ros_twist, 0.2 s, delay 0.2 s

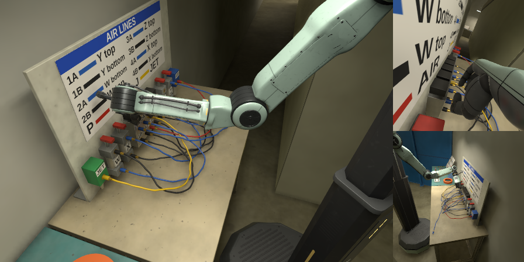R 514 424 179, 33 6 -94, 55 -82 14, 10, tips 22 35 129, 23 77 130, 8 52 90, -14 48 80. Base. Camera -246 604 762, 66 -36 -66, -48 -88 0

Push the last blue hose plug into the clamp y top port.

twist: {linear: {x: 0.000, y: 0.000, z: 0.000}, angular: {x: 0.00, y: 0.00, z: 0.00}}
gripper: {position: 0.011}
thumb: {thumb_x: 0.000, thumb_y: 0.000, thumb_z: 0.000}
index: {index_x: 0.000, index_y: 0.000, index_z: 0.000}
middle: {middle_x: 0.000, middle_y: 0.000, middle_z: 0.000}
ring: {ring_x: 0.000, ring_y: 0.000, ring_z: 0.000}
cmd_vel: {linear: {x: 0.000, y: 0.000}, angular: {z: 0.00}}
